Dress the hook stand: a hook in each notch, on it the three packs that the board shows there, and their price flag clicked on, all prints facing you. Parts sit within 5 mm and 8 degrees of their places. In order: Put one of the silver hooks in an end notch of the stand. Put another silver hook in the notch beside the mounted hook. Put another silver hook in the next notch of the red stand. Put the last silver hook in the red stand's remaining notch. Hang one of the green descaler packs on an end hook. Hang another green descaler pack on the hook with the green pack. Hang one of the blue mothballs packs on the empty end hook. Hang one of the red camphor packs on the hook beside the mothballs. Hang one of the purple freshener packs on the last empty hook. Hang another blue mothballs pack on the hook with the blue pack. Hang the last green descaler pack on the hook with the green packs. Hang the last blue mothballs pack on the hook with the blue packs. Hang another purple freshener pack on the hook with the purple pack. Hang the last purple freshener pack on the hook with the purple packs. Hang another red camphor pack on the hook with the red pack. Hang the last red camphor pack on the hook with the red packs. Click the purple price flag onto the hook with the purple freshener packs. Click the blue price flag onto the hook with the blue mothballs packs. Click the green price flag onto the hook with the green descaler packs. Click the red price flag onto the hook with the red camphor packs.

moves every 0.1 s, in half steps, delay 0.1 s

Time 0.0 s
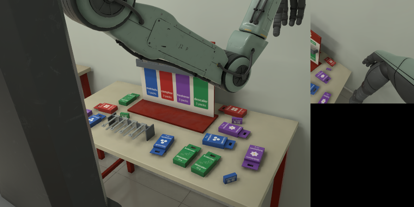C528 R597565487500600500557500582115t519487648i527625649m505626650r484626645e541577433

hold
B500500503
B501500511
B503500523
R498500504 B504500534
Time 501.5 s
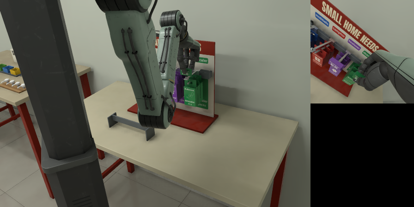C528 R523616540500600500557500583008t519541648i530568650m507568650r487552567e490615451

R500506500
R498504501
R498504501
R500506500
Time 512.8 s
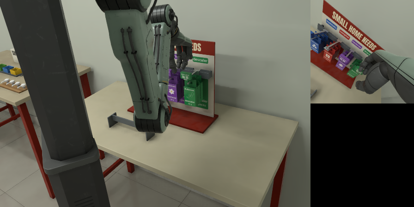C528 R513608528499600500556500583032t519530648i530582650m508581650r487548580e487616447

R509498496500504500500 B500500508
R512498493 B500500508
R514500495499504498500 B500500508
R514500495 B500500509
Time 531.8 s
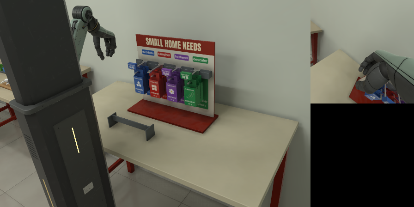C528 R426615606499600500552501585032t519530648i530582650m508581650r487548580e382620530

R499542498e498540497
R500536500e501540502
R500540500e500540500
R500538500e500540500
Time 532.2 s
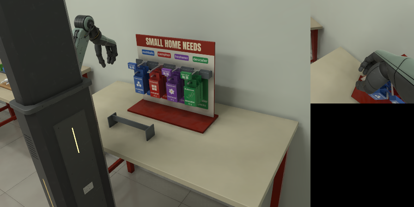C528 R426625606499600500552501585032t519530648i530582650m508581650r487548580e382629529

R500538500e501540502
R500540500e500540500
R500540500e500540500
R500538500e501540502
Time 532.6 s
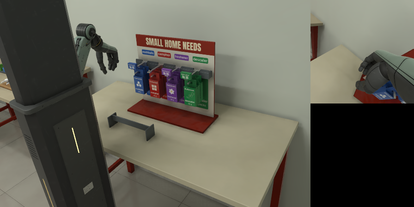C528 R426634606499600500552501585032t519530648i530582650m508581650r487548580e381638529

R500538500e501540502
R500538500e501540502
R500534500e502538503
R500526500e506536508
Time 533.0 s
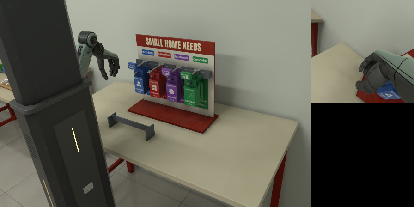C528 R426643606499600500552501585032t519530648i530582650m508581650r487548580e382647529

R500514500
hold
hold
hold
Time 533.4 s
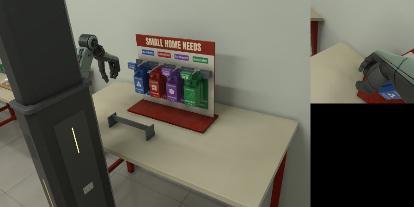C528 R426645606499600500552501585032t519530648i530582650m508581650r487548580e382651530

hold
R498502501i500501500m500501500
R502506509500506503500t501496500i500504500m500505500
R506512518498514504500t501492500i500508500m500508500
R509518528498522507500t500492500i500508500m500508500
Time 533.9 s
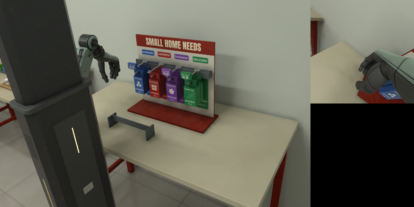C528 R426646607498600500554501584035t519529648i530583650m508583650r487548580e382651531

R512524536499528508500
R515526536498530507500
R514524535499530506500
R515522534501530504500
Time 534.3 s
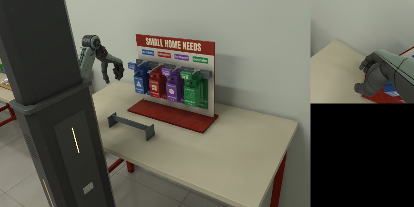C528 R429651614492600498569507572050t519522648i530591650m508591650r487548580e383650535

R515524534500530503500
R518524534498532501500
R518524534498532501500
R516524531500530500500
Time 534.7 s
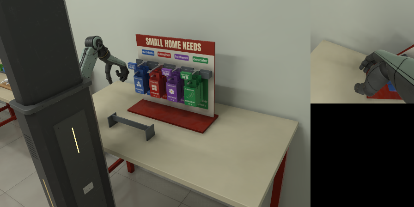C528 R432656622489599500584510553050t519522648i530591650m508591650r487548580e384648541

R517524530500530497500
R520524527500530497500
R523524528501532494500
R523524528500530493500
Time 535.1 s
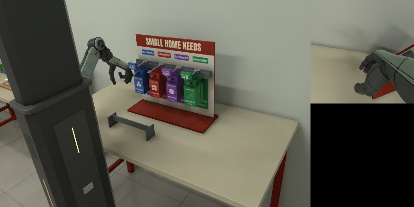C528 R436662628489599502594510532050t519522648i530591650m508591650r487548580e384645546

R523524528500530493500
R525522526500530493500
R525520526500530490500
R526522525499528488500
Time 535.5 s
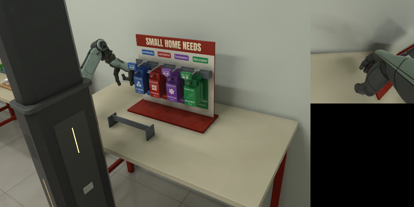C528 R442667635494600503600505508050t519522648i530591650m508591650r487548580e385642553

R527524522498528487500
R528522521498528487500
R527522520498526487500
R528520517495522486500
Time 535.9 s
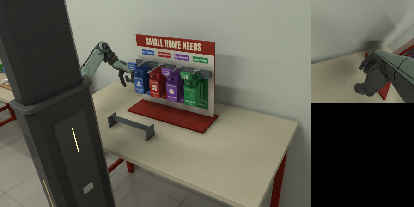C528 R449673640504600501599496486050t519522648i530591650m508591650r487548580e386636561

R530518513493518488500
R533514510493514490500
R539512506494512492500
R549510499495508494500
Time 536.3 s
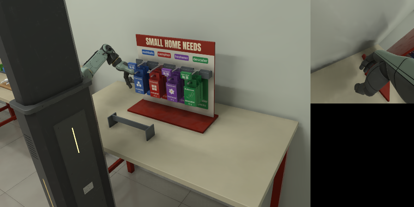C528 R456677643512599495595487472050t519522648i530591650m508591650r487548580e389629570

R556508491496504495500
R552504489
R542504489
R522502493
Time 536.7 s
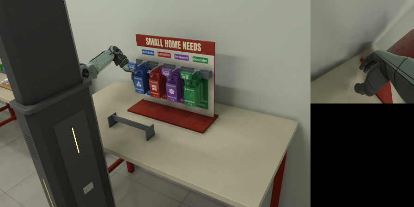C528 R468679641515598491593483468050t519522648i530591650m508591650r487548580e395623573

hold
hold
hold
R500500500
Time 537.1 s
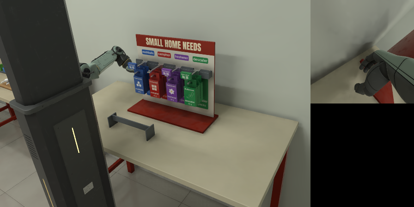C528 R471679640515598492593483468050t519522648i530591650m508591650r487549580e396623573

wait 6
R502500499
R506500498
R508500497
R509500496500502500500
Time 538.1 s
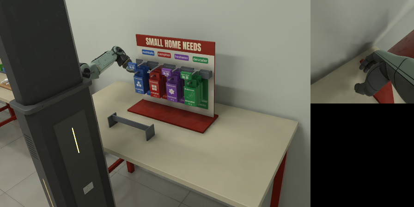C528 R471679640516598492593483468050t519522648i530591650m508591650r487549580e396623573

R509500496
R510500497
R511502494
R511500494501502502500
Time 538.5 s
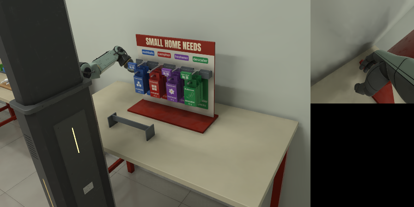C528 R473679640515598492593483468050t519522648i530591650m508591650r487549580e397622573

R509500496
R509500496
R509502496
R511500494
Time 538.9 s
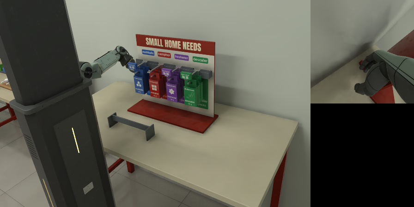C528 R476679638515599492593484467050t519522648i530591650m508591650r487549580e399622573

R511500494
R511500494498502501500
R511500494
R509500496
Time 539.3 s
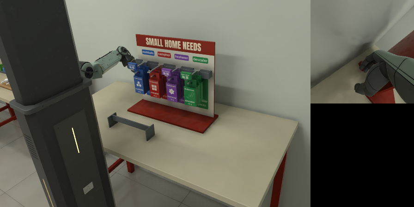C528 R478680637514599491593484466050t519522648i530591650m508591650r487549580e400621573

R508500494
R508500494
R509500496
R511500494
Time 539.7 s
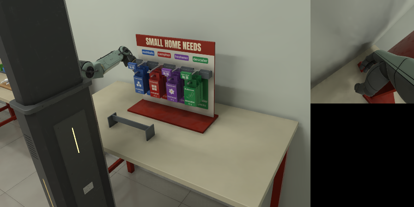C528 R480680636514599491593484466050t519522648i530591650m508591650r487549580e402621572

R511500494
R511500494
R509500496
R509500496
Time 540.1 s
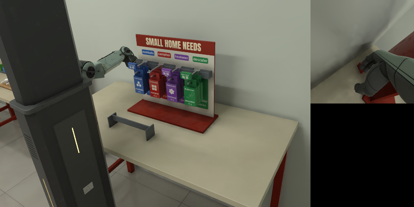C528 R482680635514599491593484466050t519522648i530591650m508591650r487549580e403621572

R511500494501502502500
R511500494
R509500496
R509502496
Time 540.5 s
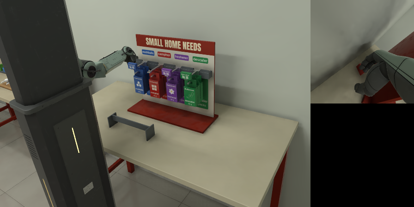C528 R485680634513599491592485465050t519522648i530591650m508591650r487549580e404620572

R511500494
R511500494
R511500494
R508500494
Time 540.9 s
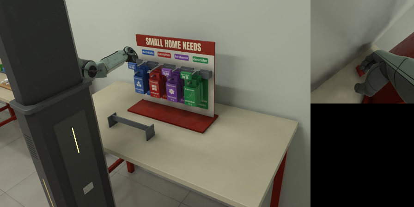C528 R487680633513599491592485465050t519522648i530591650m508591650r487549580e405619571

R508498494
R508498494
R511500494
R511500494
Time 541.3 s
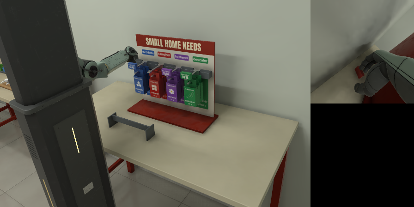C528 R489680632513599491592485465050t519522648i530591650m508591650r487549580e406619571

R509500496500502500500
R509498496
R511498494
R510500493
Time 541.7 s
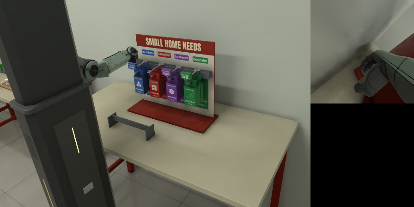C528 R491680631513599491592485464050t519522648i530591650m508591650r487548580e408618571

R510500493
R509498496
R509498496
R509500496
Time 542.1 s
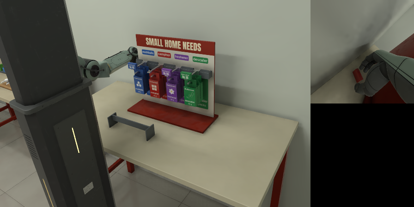C528 R494680629513599491592485464050t519522648i530591650m508591650r487549580e409618570

R511500494
R510498493
R508498494
R508500494
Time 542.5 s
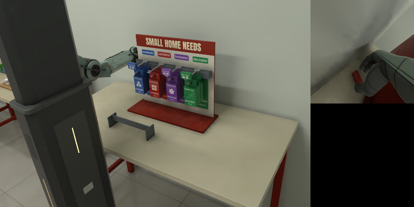C528 R496680628513599491592485464050t519522648i530591650m508591650r487549580e410618570

R508500497
hold
hold
hold
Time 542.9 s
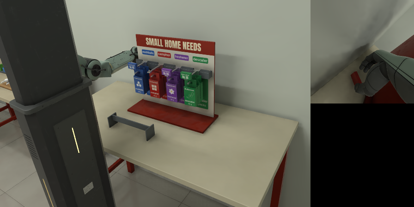C528 R497680627513599491592485464050t519522648i530591650m508591650r487549580e411618570

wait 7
R499502498
R499506498
R500508500
R502508499
R500510497
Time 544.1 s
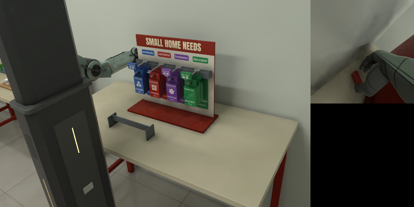C528 R497681627513599491592485464050t519522648i530591650m508591650r487548580e411618570

R499512498
R499510498
R500510500
R500512500
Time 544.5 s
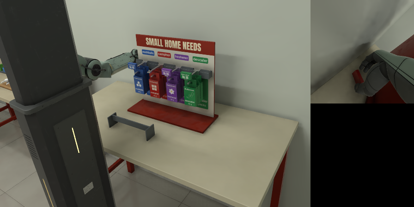C528 R497683627513599491592485464050t519522648i530591650m508591650r487548580e411617570

R498508501
R497506500
hold
hold
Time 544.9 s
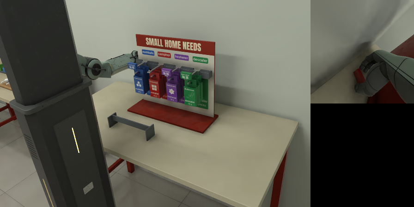C528 R497686627513599491592485464050t519522648i530591650m508591650r487549580e411617570

hold
R500500500t500504500i500498500m500497500
Rt500506500i500495500m500495500
Rm500495500
Rt500504500i500495500m500495500
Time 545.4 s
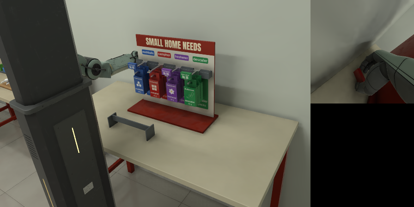C528 R497686627513599491592485464042t519526648i530588650m508587650r487548580e411617570

Rt500503500i500495500m500495500
Rt500503500i500495500m500495500
Rt500503500i500495500m500495500
Rt500504500i500495500m500495500
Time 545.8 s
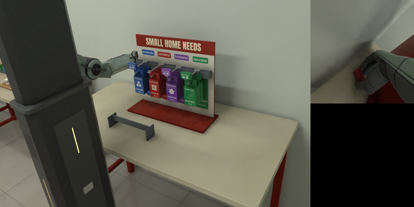C528 R497686627513599491592485464033t519530649i530582650m508581650r487549580e411617570

Rt500504500i500495500m500495500
Rt500504500i500495500m500495500
Rt500504500i500495500m500495500
Rt500504500i500495500m500495500
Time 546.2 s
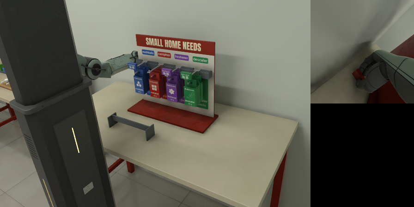C528 R497686627513599491592485464022t520534649i531575650m508575650r487549580e411617570

Rt500504500i500495500m500495500
Rt500504500i500495500m500495500
Rt500505500i500495500m500495500
Rt499500500i500499500m500498500
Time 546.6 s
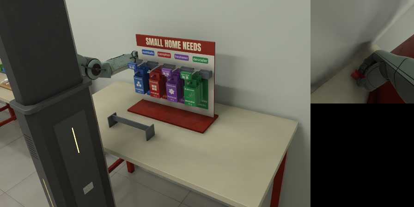C528 R497686627513599491592485464012t520538649i531570650m508569650r487549580e411617570

Rt500505499i499497499m500498499r500500499
Rt501512496i499495497m499496497r500500497
Rt502517494i499493497m499494496r500500496
Rt502516495r500500496
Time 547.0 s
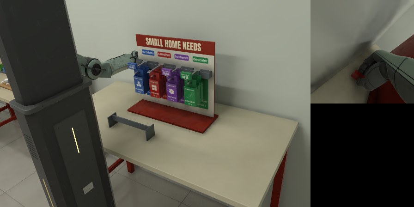C528 R497686627513599491592485464010t519539649i531568650m508568649r487549578e411617570

Ri499492498m500493497r500500497
Rr500500497
R500496500r500501497
R496488505
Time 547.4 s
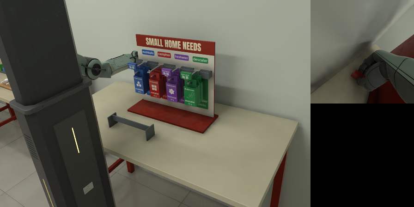C528 R497686627513599491592485464009t520540648i531568650m509568649r487549573e411617570

R489480508r500501497
R475478516
R464482522r500501497
R456488525
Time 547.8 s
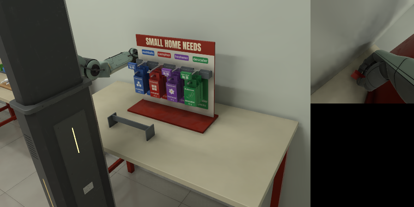C528 R493682630513599491592485464009t520540648i531568650m509568649r487550570e409618571

R450494527
R449494525r500501499
R447496522
R444498519
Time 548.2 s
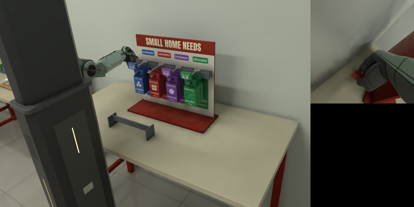C528 R482680636513599491592485464009t520540648i531568650m509568649r487551568e404619573

R444498519
R446498521
R448500521501500502500
R448500517502498503500
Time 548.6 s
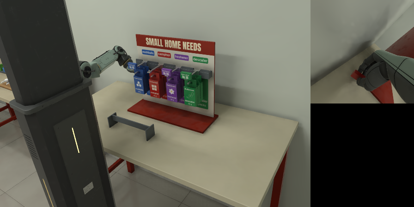C528 R470680640513599492592485464009t520540648i531568650m509568649r487552568e397621574

R444500515501498504500
R444500512501500504500
R447500512502500503500
R447500509504500505500
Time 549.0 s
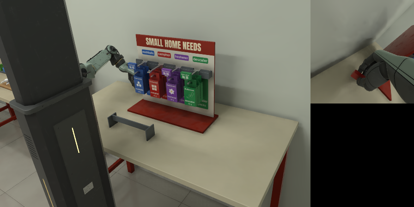C528 R458680644511599493593487465009t520540648i531568650m509568649r487552568e392624574

R445500506
R445500503501500504500
R444500499501498504500
R444502495501498504500
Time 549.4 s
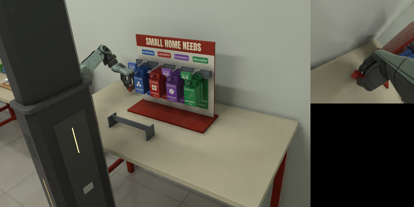C528 R444680645508600495593491465009t520540648i531568650m509568649r487552568e384628572

R447504492502500503500
R444506489502500503500
R444506489501500504500
R444508489501500504500
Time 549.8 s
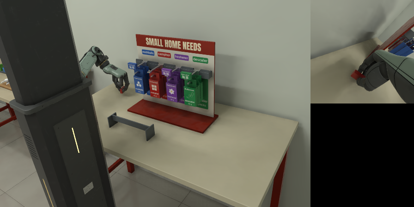C528 R432681643506600497594493465009t520540648i531568650m509568649r487552568e380632569

R451510491501500504500
R464514495
R479512496
R490510497
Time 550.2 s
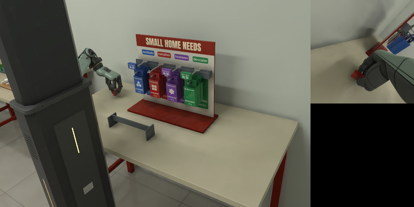C528 R423683642504600498594495466009t520540648i531568650m509568649r487552568e376635566

hold
hold
hold
Rt503515496i498492497
hold
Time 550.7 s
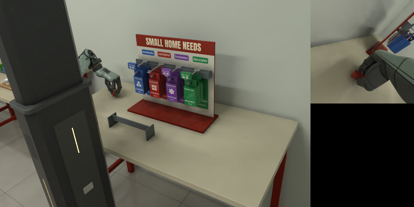C528 R422684642504600497594495465009t520540648i531568650m509568649r487552568e375635566

hold
hold
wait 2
R497502500
R497504500
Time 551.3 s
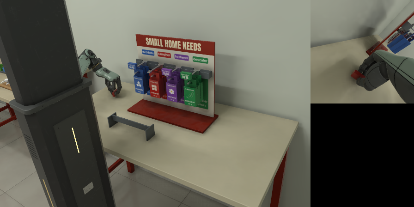C528 R422684642504600497594496465009t520540649i531568650m509568649r487552568e375635566

R499506498
R499504498
R499504498
R500504500
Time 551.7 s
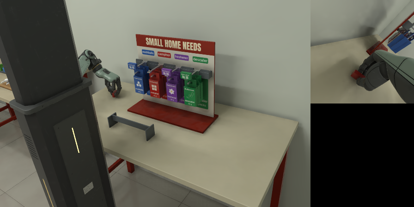C528 R422685642504600497594495466009t520540649i531568650m509568649r487552568e375635565

R500504500
R500502500
R499504498
Rt503516495m499494498
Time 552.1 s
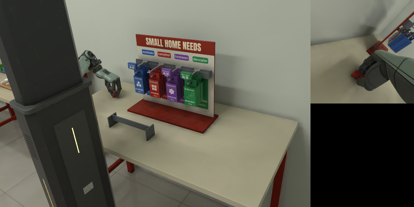C528 R422686642504600497594495465009t520540649i531568650m509567649r487552568e375635565

R500500500
hold
hold
hold
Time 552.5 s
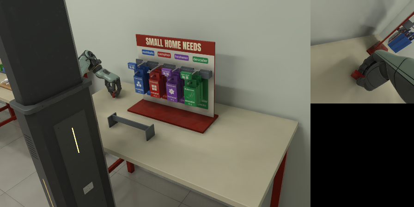C528 R422686642504600497594495466009t520540649i531568650m508567649r487552568e375635565

R500500500
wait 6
Rt502511497i499495498m500496499
Rt500503499i500498499m500499499
Rt500499500i500501500m500501500
hold
Rt500499500i500501500m500501500
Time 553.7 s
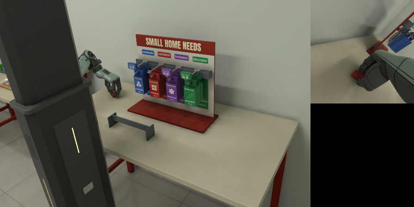C528 R422686642504600497594495466011t520538649i531569650m508568650r487552568e375635565

Ri500501500m500501500
Rt500497500i500503500m500503500
Rt500494500i500508500m500509500r500498504
Rt500492500i500511500m500512500r500499506
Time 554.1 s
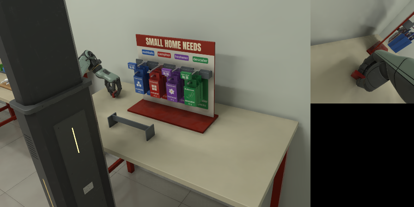C528 R422686642504600497594496465015t520536649i531570650m508570650r487552568e375635565

Rt500495500r500499506
Rt500499500r500499507
hold
Rr500499504
